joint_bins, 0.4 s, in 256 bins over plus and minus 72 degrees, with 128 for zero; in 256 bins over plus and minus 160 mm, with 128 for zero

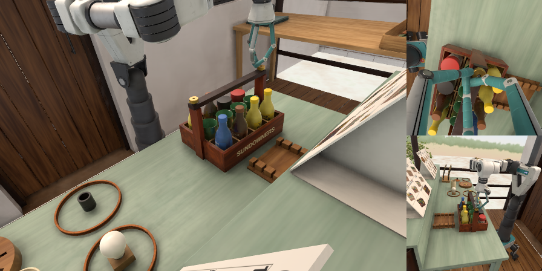R joints 91 11 -80 93 90 -100 115, 561 84 229, 0 0 -100, 83 -55 0, 14, tips 0 -7 197, -17 1 190, -6 -14 192. Torso joints 388. Base. Camera 819 -732 566, -44 67 -60, 87 48 -9

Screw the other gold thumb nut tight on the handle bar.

128 128 128 128 128 128 128 0 128 104 138 148 140 141 109 139 141 128 128 128 128
